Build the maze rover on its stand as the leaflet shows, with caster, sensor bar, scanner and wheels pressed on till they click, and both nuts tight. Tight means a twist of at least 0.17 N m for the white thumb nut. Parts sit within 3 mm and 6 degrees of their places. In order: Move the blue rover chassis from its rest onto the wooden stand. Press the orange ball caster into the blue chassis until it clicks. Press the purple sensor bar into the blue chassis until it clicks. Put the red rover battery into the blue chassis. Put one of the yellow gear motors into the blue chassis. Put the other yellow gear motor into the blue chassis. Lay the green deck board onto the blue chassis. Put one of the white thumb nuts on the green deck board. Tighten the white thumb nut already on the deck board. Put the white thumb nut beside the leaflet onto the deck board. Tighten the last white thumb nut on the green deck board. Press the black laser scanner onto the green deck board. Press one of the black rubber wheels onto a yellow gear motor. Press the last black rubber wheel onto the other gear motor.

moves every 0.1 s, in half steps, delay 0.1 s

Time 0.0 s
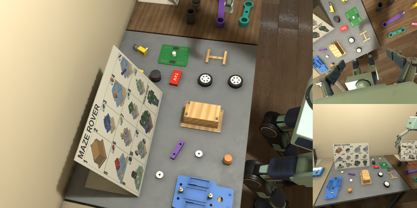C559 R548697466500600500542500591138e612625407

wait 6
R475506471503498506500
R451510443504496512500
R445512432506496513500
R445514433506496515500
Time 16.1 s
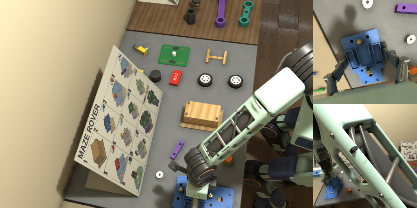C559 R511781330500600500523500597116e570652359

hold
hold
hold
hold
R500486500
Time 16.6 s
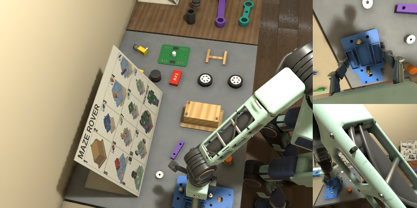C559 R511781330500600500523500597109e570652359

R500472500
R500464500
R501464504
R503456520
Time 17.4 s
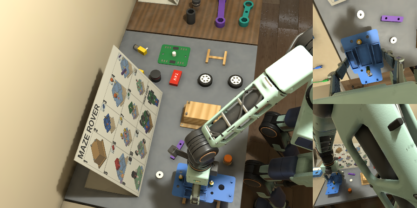C559 R511765339500600500523500597109e577642368

R510484581
R511494587
R511496585
R511496587
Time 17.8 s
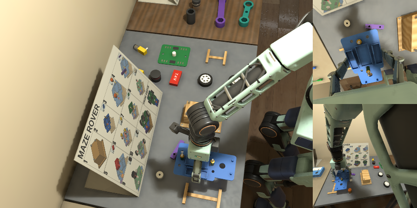C559 R513762356500600500523500597109e581637377

R509496588
R507496586e510490527
R508496580
R506498550
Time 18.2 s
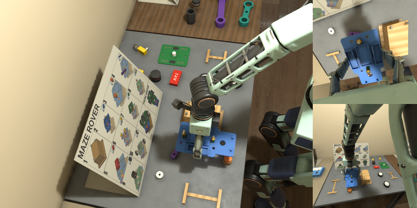C559 R515761375500600499523501597109e583634384

hold
hold
hold
R505502536
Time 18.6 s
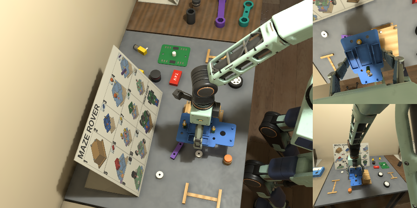C559 R516761379500600500523500597109e583634385

R511506571
R513508587
R512508579
R512510555
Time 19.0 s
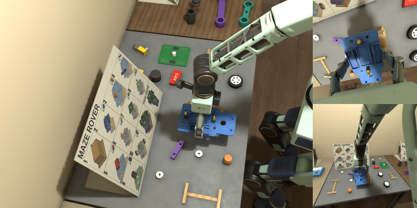C559 R518762392500600500523501597109e584633390

R511512533
R509512521
R509510519
R506504511
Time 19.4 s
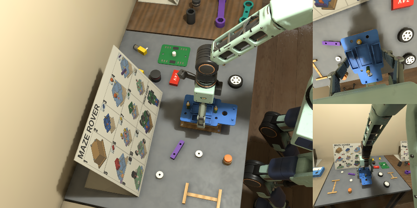C559 R520765401500600500523500597109e583633393

hold
hold
R500504500
R500506500
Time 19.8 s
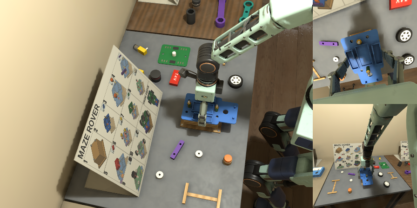C559 R521765402500600500523500597109e583633393

R500508502
R500508502
R500510500
R500510500
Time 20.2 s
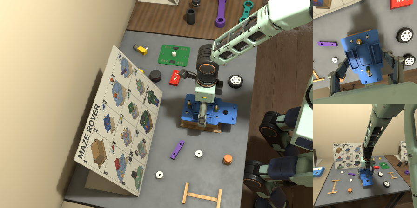C559 R521767402500600500523500597109e582634393

R500508502
R500508502
hold
hold
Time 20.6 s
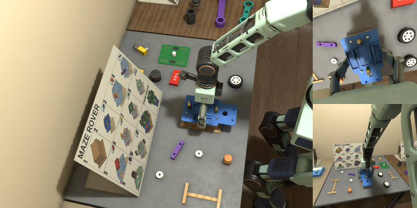C559 R521769402500600500523500597109e580635393

R500504502500500500518
hold
hold
hold
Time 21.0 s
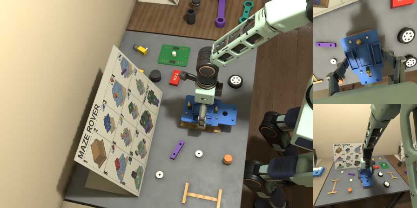C559 R521769403500600501523500597124e580635393

hold
hold
R500484498
R500456498
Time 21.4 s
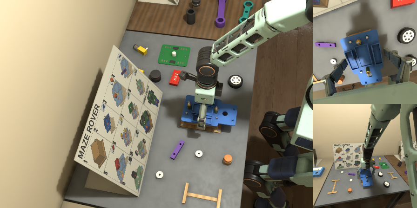C559 R521768403500600500523500597127e581634393

R502440498
R505444495
R507450491
R506450489
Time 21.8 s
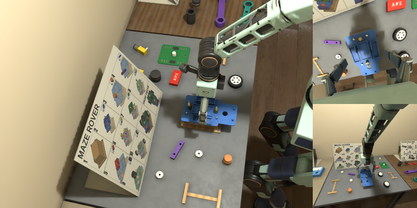C559 R522756401500600500523500597127e590630394

R505462491
R503484495
hold
hold
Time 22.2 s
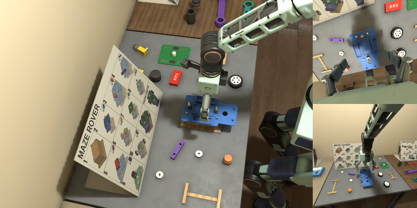C559 R523751400500600500523500597127e594629394

hold
R511504466500500500486
R522510432500500500472
R528512421
R529512423498500500469
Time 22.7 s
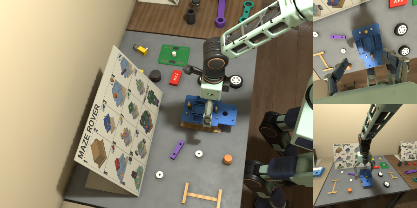C559 R526752391500600501523499597109e596628392

R529512425
R529512423500500498482
R527510425
R527514427498498500480
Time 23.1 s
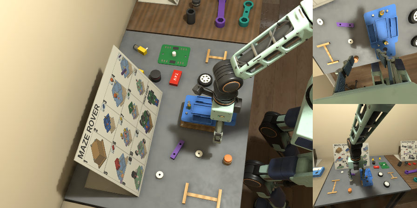C559 R531755376500600500523500597078e598628390

R522530446
R515546463500500500482
R510552470
R508550471e471516466
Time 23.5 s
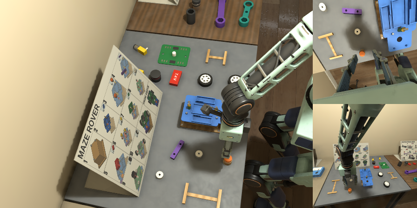C559 R536763363500600501523499597047e594630383

R505530481498500500500
hold
R500500502
hold
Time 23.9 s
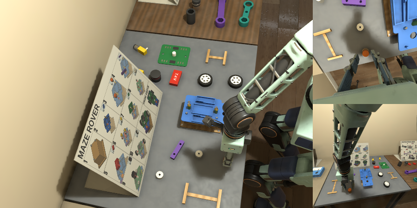C559 R537768359500600500523500597046e591632380

R500502500
R500510500
R500518500
R500522500
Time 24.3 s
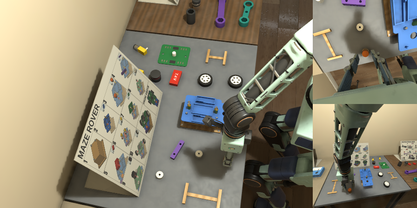C559 R537769360500600500523500597046e591632380

R500522502
R500518502
R500514500
hold
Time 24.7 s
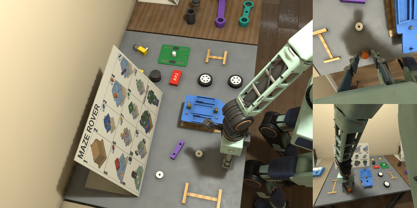C559 R537774360500600500523500597046e587634378

hold
R500500500500500500470
hold
hold
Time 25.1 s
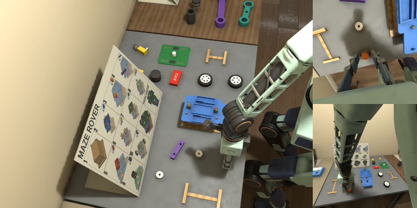C559 R537775360500600500523500597043e587634378

hold
hold
hold
hold
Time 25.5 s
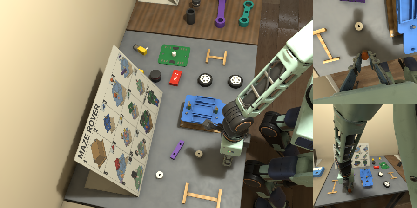C559 R537775360500600500523500597024e587634378

hold
R500486500
R500472500
R500468500
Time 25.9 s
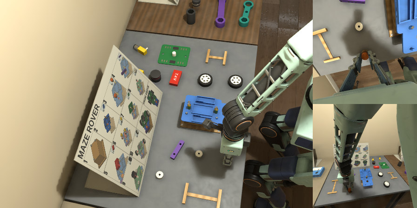C559 R537771360500600500523500597024e589633380

R498468502
R502466510
R503460518
R504454528
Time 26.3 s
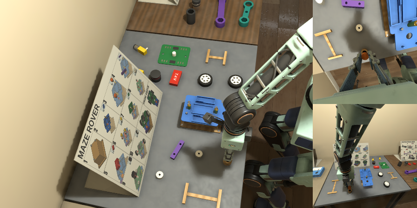C559 R538764362500600500523500597024e595630383

R504448540
R499460563
R497476583
R497484587
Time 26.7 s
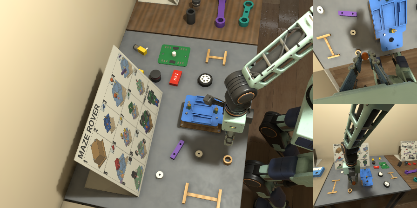C559 R537755375500600499522501597024e602627391

R500486577
R498490565
R498494553
R500502540
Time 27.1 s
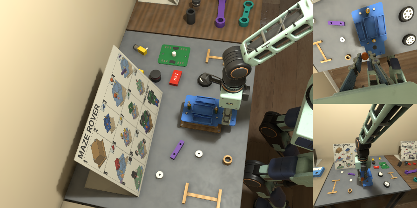C559 R537753390500600499523500597024e605626395

R503510530
R504514528
R504514526
R504512524
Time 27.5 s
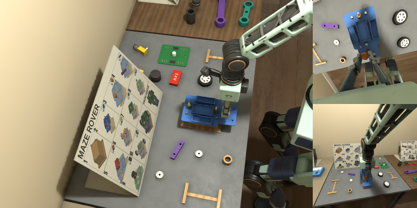C559 R538755396500600500523500597024e603626396

R503510518
R502506510
hold
hold
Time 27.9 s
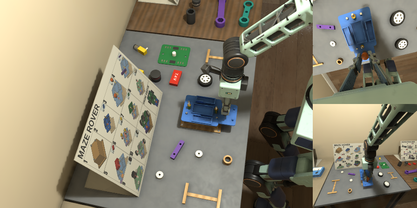C559 R538757399500600500523500597024e603626396

hold
R500504500
R500510500
R498514498
R498514498
R500514500
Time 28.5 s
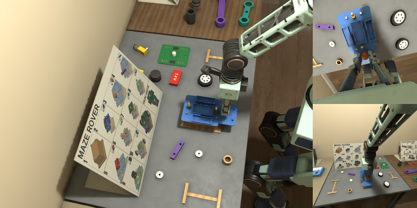C559 R538759399500600500523500597024e600627395

R500512502
R500512500
R500512498
R500512498
